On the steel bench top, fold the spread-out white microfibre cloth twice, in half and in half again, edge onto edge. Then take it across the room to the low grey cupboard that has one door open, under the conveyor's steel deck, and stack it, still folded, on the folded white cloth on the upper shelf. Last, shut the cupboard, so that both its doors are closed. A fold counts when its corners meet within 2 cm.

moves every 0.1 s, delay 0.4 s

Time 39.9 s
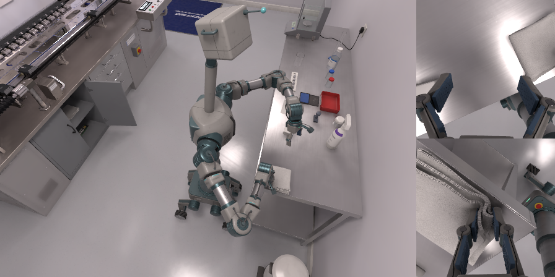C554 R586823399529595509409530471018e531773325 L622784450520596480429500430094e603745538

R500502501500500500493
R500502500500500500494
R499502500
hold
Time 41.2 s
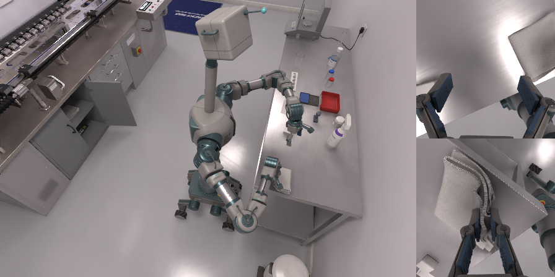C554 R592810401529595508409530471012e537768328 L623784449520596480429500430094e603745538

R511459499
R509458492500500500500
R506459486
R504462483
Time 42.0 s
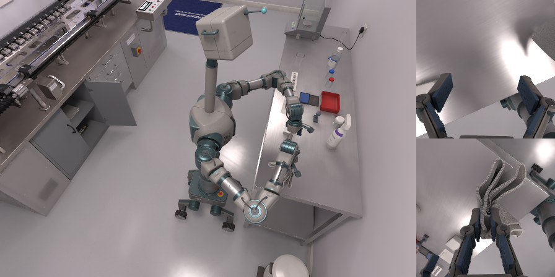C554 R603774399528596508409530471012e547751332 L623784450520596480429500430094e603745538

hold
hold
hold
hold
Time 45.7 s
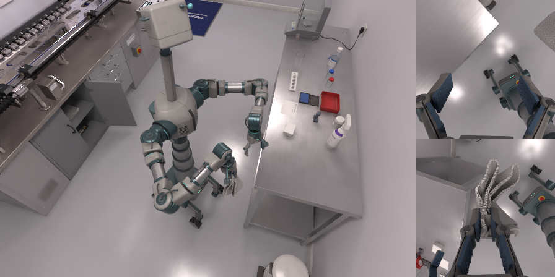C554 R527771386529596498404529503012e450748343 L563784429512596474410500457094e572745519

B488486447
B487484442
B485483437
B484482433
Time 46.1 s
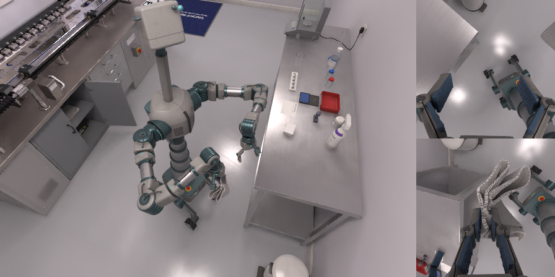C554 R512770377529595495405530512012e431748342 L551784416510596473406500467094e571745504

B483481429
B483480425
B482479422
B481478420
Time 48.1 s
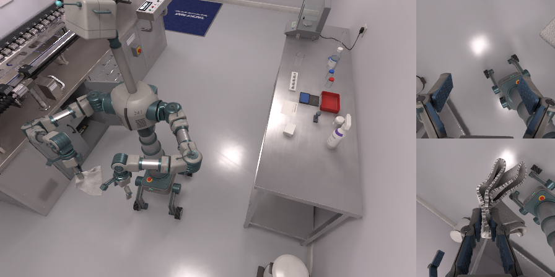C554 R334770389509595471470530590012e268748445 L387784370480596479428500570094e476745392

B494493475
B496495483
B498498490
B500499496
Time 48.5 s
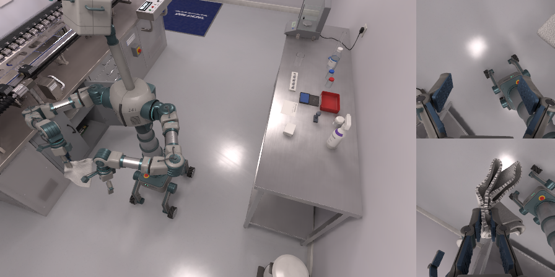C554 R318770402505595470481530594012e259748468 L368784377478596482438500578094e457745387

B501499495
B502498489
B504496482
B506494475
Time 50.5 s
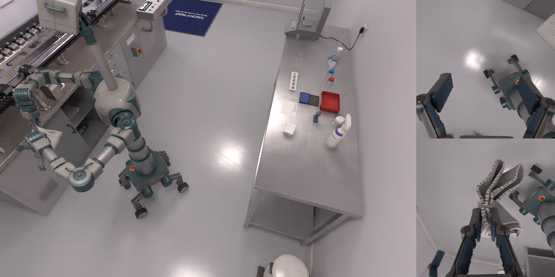C554 R251770462487595473539530587012e240748552 L277784412471596499495500600094e351745369

B516482419
B515482422
R502498501 B515483425
B515483428
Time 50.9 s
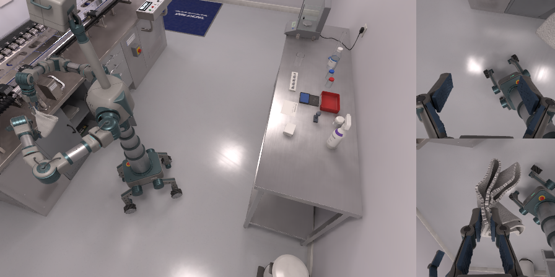C554 R233770499480595478562530573012e247748585 L244784444472596507523500597094e308745380

B514484432
B513486437
B512487441
B511488447
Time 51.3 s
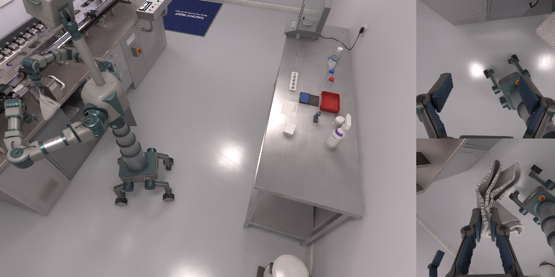C554 R227770530476595483576530558012e261748614 L227784474474596512543500590094e271745400

B510489452
B508491458
B507492465
B506494472
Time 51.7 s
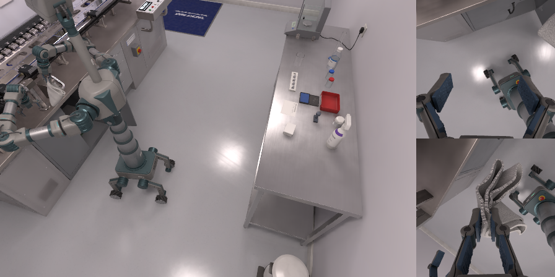C554 R228770563472595488587530539012e278748634 L215784509478596518563500578094e245745423

B505495479
B503497486
B501499493
hold
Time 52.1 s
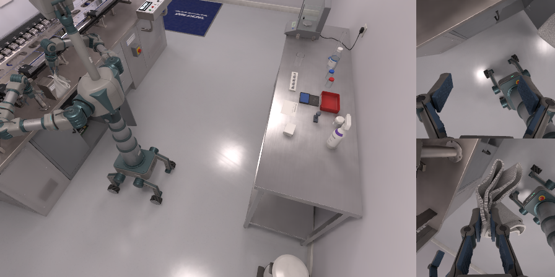C554 R232770581471595492591530528012e291748646 L212784528480596520571500570094e231745441

hold
hold
hold
hold
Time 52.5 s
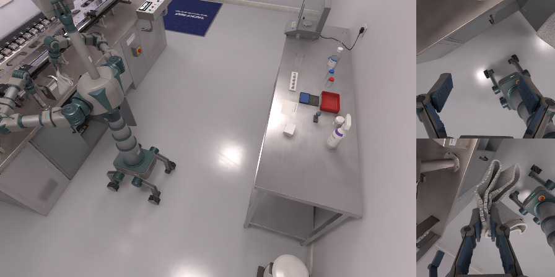C554 R234770589471595493593530523011e296748649 L212784538481596521575500566094e226745447

hold
hold
hold
hold
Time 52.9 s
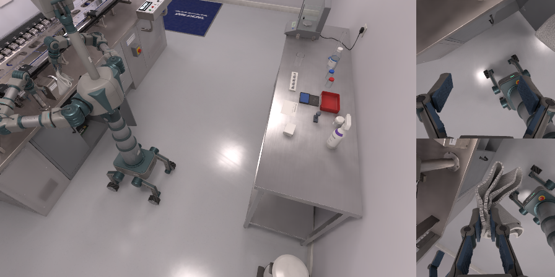C554 R234770588471595494593530523011e296748649 L212784537481596522575500566094e226745447

hold
hold
hold
hold
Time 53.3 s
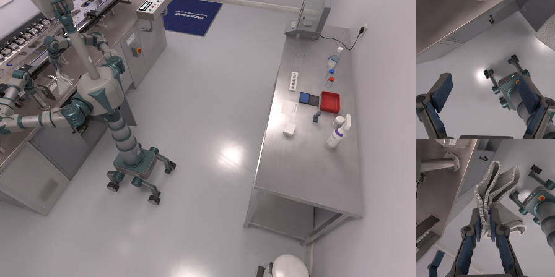C554 R234770588471595494593530523011e296748649 L212784537481596522575500566094e226745447

hold
hold
hold
hold
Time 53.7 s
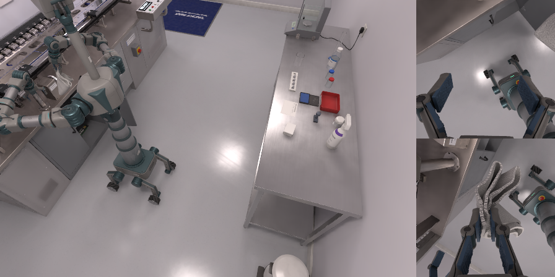C554 R234770588471595494593530523011e296748649 L212784537481596522575500566094e226745447

hold
hold
hold
hold
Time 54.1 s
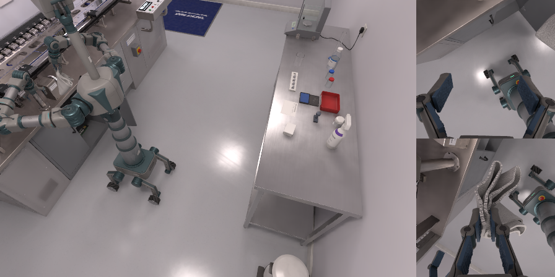C554 R234770588471595494593530523011e296748649 L212784537481596522575500566094e226745447

hold
hold
hold
hold
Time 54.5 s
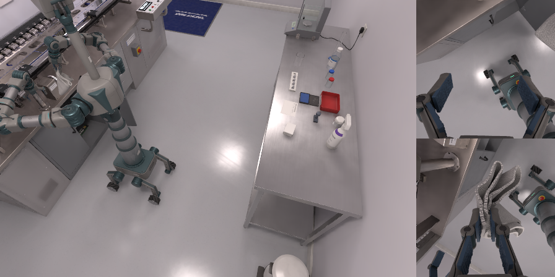C554 R234770588471595494593530523011e296748649 L212784537481596522575500566094e226745447

hold
hold
hold
hold
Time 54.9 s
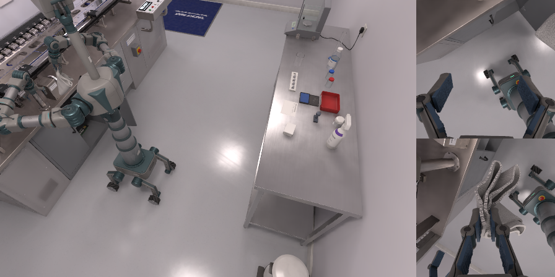C554 R234770588471595494593530523011e296748649 L212784537481596522575500566094e226745447

R501499499
R498501499500501501500
R493505498499502503500
R488509498499502504500e496516498
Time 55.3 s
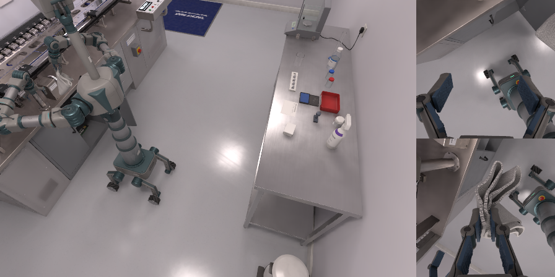C554 R234770588471595494593530523011e296748649 L212784537481596522575500566094e226745447

R484512498499503506500e495523497
R479516499498504509500e496525496
R476519500498505511500e499529497
R475521503498505513500e502534497
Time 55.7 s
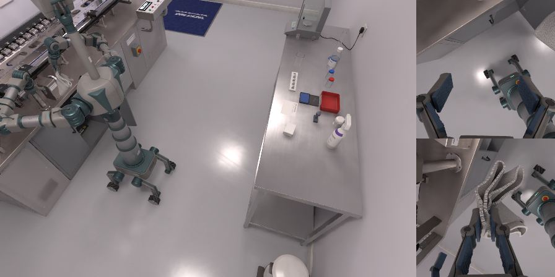C554 R232772588468595494592532521011e296749649 L212784537481596522575500566094e226745447

R475522506498506515500e507538498
R477523510498506516500e512542498
R480523514498506517500e517541499
R484522518499506518500e524542501
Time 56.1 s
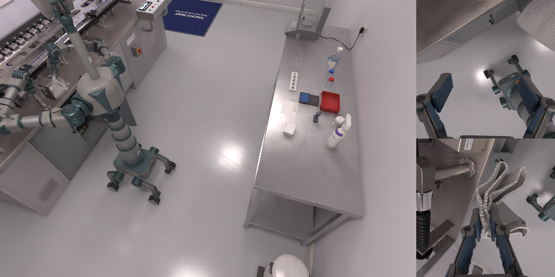C554 R223779588458591493589542516011e294760648 L212784537481596522575500566094e226745447

R489520521499505519500e529541500
R493520523499505518500e534539500
R498519524500505517500e537536499
R503518524500504517500e539532499
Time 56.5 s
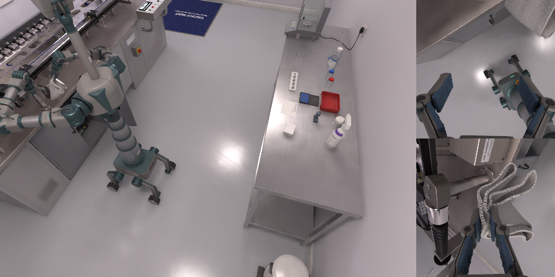C554 R211791593437577495577563506011e299777647 L212784537481596522575500566094e226745447

R507517522500503516500e541529498
R510516521501502515500e541525497
R512514520501502514500e539520496
R514513517500502512500e537517495
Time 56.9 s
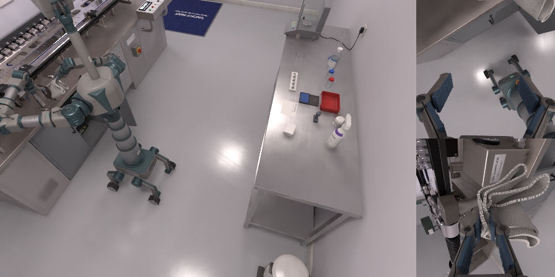C554 R209800604419559499559581500011e312793647 L212784537481596522575500566094e226745447

R515512514500501511500e534514494
R515511512501501510500e531512493
R515509509501501509500e527510493
R514507507500500507500e523508493
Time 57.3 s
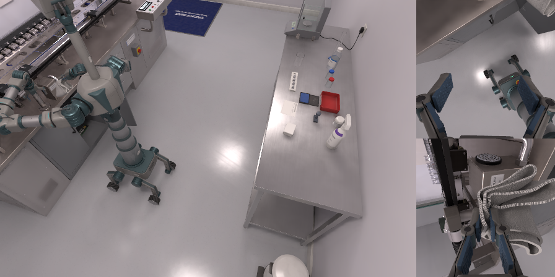C554 R213807613409541502541591499011e331803646 L212784537481596522575500566094e226745447

R512506505500500506500
R509504503500500505500
R507503502500500503500
R505501501500500502500
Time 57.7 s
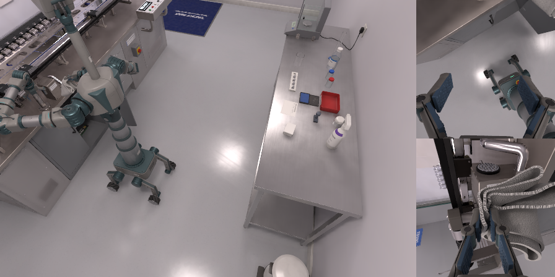C554 R219813618404528502528596499011e345808644 L212784537481596522575500566094e226745447

hold
hold
hold
hold
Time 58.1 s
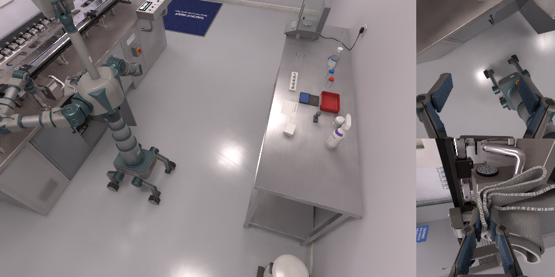C554 R223815620403523502523597499011e352810641 L212784537481596522575500566094e226745447

R501500499 L501501499
R501504499e500512494 L501504499e499509501
R501508498e500521490 L501508498e498516502
R501511498e500524490 L500512498e498519502
R500514499e499525491 L500515499e498521502
R501518499e499528491 L501518499e497524502
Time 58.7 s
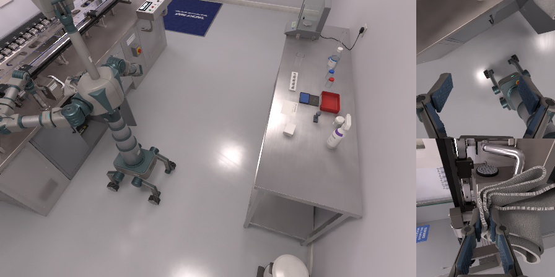C554 R223815620403522502522597499011e353811641 L212784537481596522575500566094e226745447

R501521499e500530490 L501521499e497526502
R501524499e500530489 L501525499e497528501
R500522499e499528491 L501523499e497526501
R501521498e499527492 L501521498500500499500e497525501
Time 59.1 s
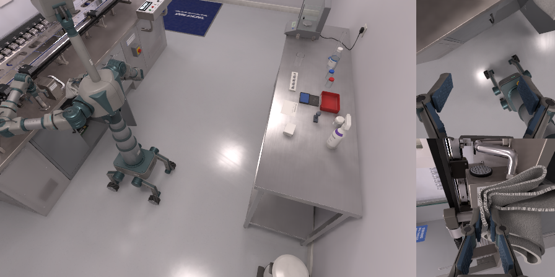C554 R223821620403522502522597499011e354820637 L212790537481596522575500566094e225753448

R501519499e498526494 L500519498e497524502
R501519499e498525495 L501519499e496525502
R501519499e498525495 L501519499e496525502
R501519499500500500500e498525495 L501520499e496525502
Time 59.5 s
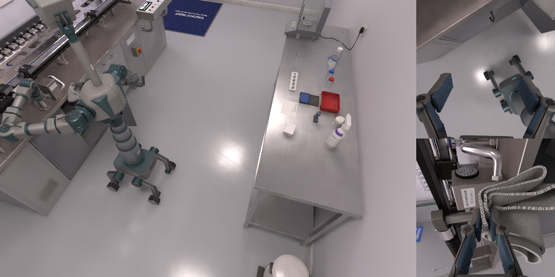C554 R223831620403522502522597499011e354833633 L212800537481596522576500566094e224765448

R501518499e497525496 L501519499e496524502
R500518499e497525496 L500519499e495525502
R500520499e498526495 L500520499e495526502
R501521499e498526494 L501521499e495526502
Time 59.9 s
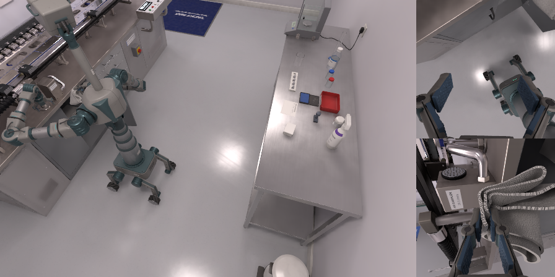C554 R223842620403522502522597499011e355844631 L212810537482596522575499566094e223776448

R501520499e498525495 L501520499e495525502
R501519499e498524495 L500520499e495525502
R501519499500500500500e498524495 L501520499e495525502
R501519499e498524496 L501519499e494525502
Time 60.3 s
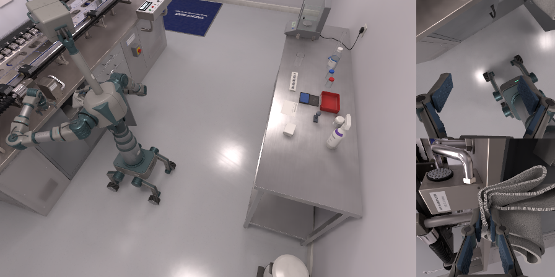C554 R223851620403523502523597499011e354855629 L212820537482596522576499566094e221787449

R500519499e498524496 L501519499e494525503
R500518499e498524496 L500519499e494525503
R501518499e498524496 L500520499e494525503
R501520499e498524495 L501521499500500499500e494527503
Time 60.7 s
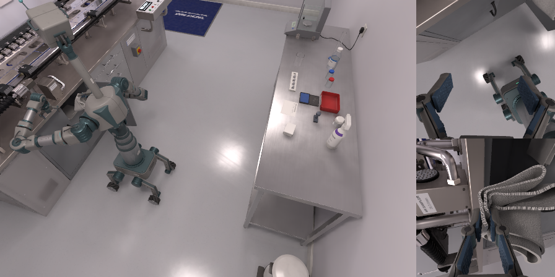C554 R223861620403523502523597499011e354866627 L212829537482596522575499566094e218797449

R501518499e498523495 L501519499e494525503
R501518499e498523496 L501518499500500500500e494524503
R501518499e497523496 L501518499e493525503
R500518500e497524496 L501519499e493526503
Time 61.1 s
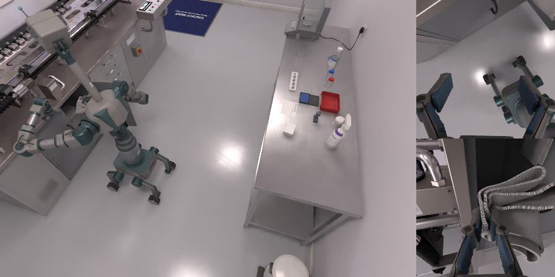C554 R223870620403523502523597499011e354876625 L212839537482596522575500566094e216808450

R500519500e497524495 L500519499e493526504
R501519499e498524495 L501519500e493527504
R501517499e497524495 L501518500e492526504
R501517499e497524495 L501518499e492526504
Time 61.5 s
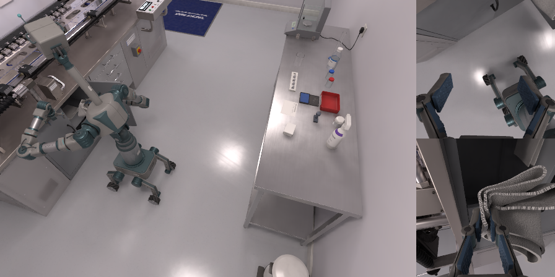C554 R223879620403523502523597499011e354886623 L212848537482596521575499566094e213819451

R500518499e497524494 L501519499e493528504
R500518500e497523494 L501518499e493527504
R501515500e497523494 L501516499500500501500e493524504
R501512499500499501500e496523495 L501513499e492523505
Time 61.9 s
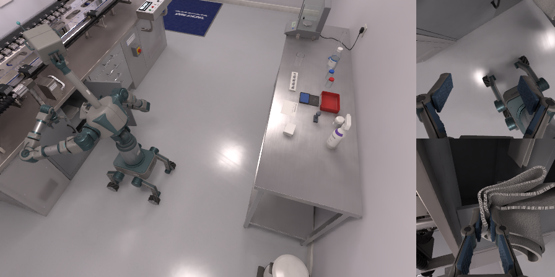C554 R223888620403523502523597499011e354897621 L212857537482596521575499566094e210831452

R500508499e495521495 L501509499e492520505
R500504499e495515495 L501505500e495514504
Re496509494 Le498507502
R501498500501500502500 L502499499500500501500
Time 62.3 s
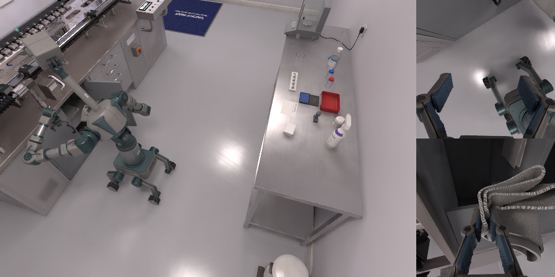C554 R223896620403523502523597499011e354907619 L212864537482596521575499566094e207842453

hold
R501500499500500500500
hold
hold
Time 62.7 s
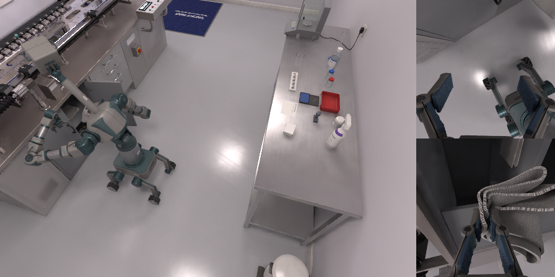C554 R223899620403523501523597499011e352914616 L212868537481596521576500566094e204847455

hold
hold
R480499507500500503500
R460500514500500505500
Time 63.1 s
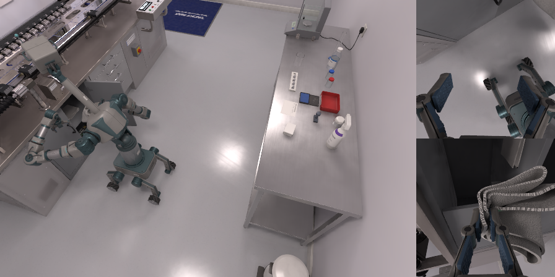C554 R223899620402522501522598500011e353913616 L212868537481596522576501566094e204847455

R454500516500500505500
R455499516500501505500
R455498516500501505500
R454499515500500505500
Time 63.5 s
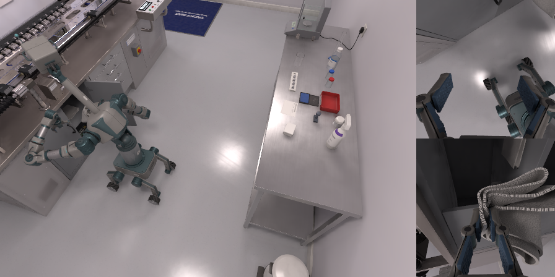C554 R220899621402520501520598500011e349914617 L212868537481596521575501566094e204847455

R454499515500500506500
R454498514500500506500e457491514
R454499512
R454499511501500502500
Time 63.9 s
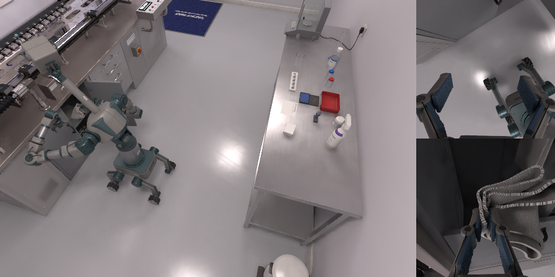C554 R199899629401513502513599499011e330917621 L212868537481596521575501566094e204847455

R454499509
R453500508
R453500506
R453499505
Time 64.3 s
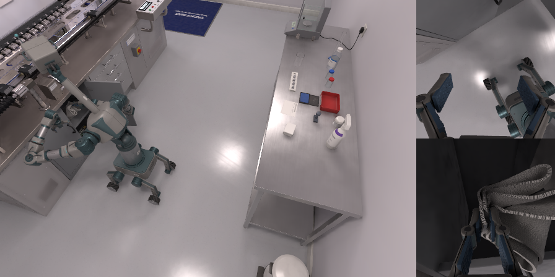C554 R178900635400506502506600499011e311913627 L212868537481596521575501566094e204847455

R452499505
R455501505
R470509507500501497500
R486519510500501493500
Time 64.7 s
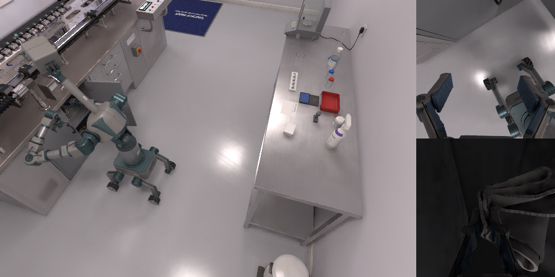C554 R156900639400505502505600500011e291905630 L212868537481596521575501566094e204847455

R501525509500500492500
R512527509500500492500
R518528507500500492500
R520527506500500492500
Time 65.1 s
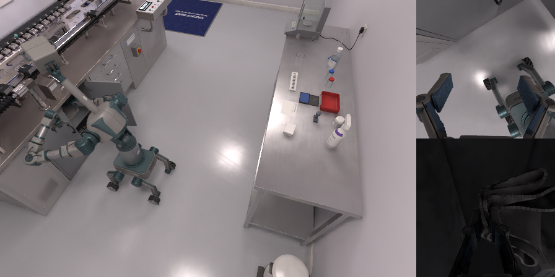C554 R137903642400506502506600500011e272889633 L212868537481596521575501566094e204847455

R521525507500500492500
R522525508500500493500
R523522509500500494500
R523519508500500494500
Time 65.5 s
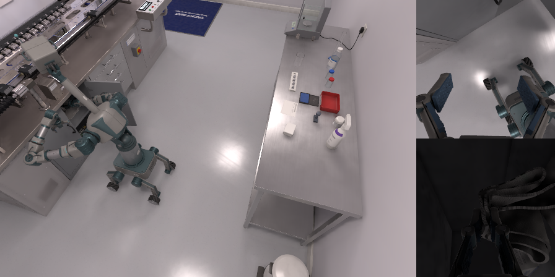C554 R140916646402518502518598500010e271885637 L212868537481596521576500566094e204847455

R523519508500500494500
R524518509500500494500
R523513509500500495500
R523509509499500496500
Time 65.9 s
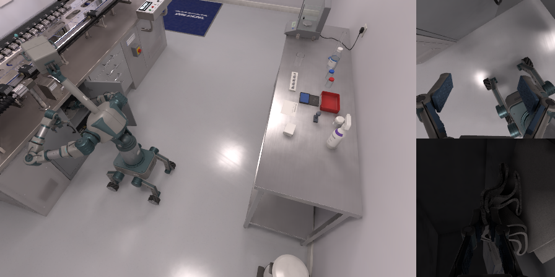C554 R148928651404528502528596500010e276886641 L212868537481596521576500566094e204847455

R523507509499500496500
R522505508500500496500
R514502503
hold
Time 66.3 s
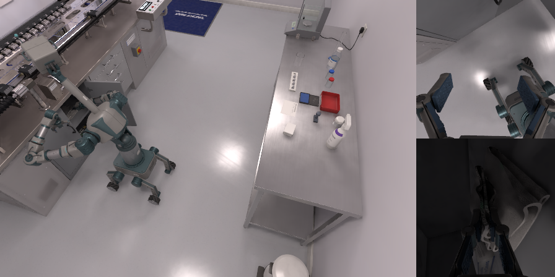C554 R158937656407536502536593500010e283886645 L212868537481596521576500566094e204847455

R501497498500500500495
R502497498500500499500
hold
hold
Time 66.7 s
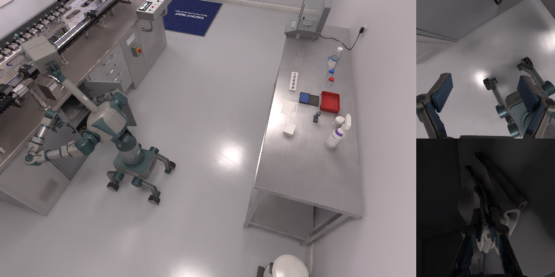C554 R166940660409540502540591499010e288885650 L212868537481596521576500566094e204847455

hold
R501497497
hold
R502497498500500500510
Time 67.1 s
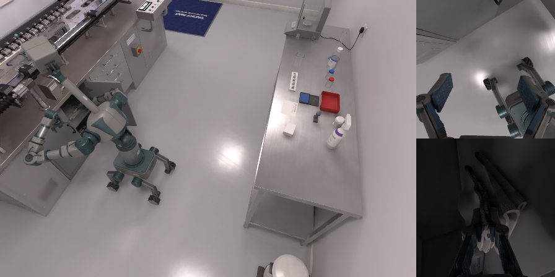C554 R166940660409541502541591499009e288884650 L212868537481596521576500566094e204847455

R503496498500500500504
R504494498501500500517
R505494497
R511496496500500500514
R522496495
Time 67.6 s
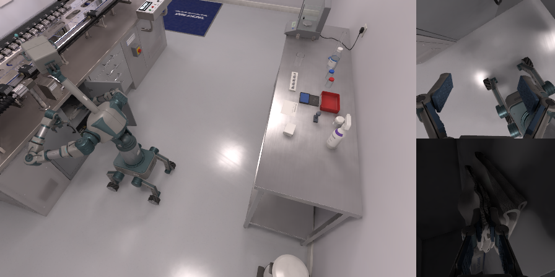C554 R166940660409541502541591499014e288884650 L212868537481596521576500566094e204847455

R531496495500500500516
R532495496
R532491491500499500500
R533484485500497499500e532498509
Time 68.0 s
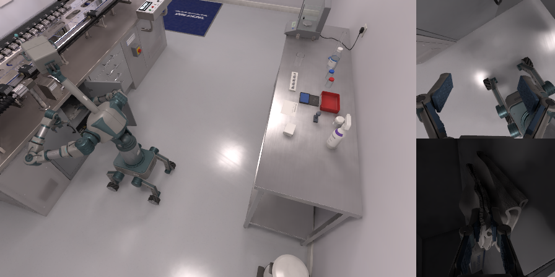C554 R168939660409541502541591499014e292887650 L212868537481596521576500566094e204847455

R533477479500495497500
R532471474500494496500
R532469471500493495500
R532468471500493495500
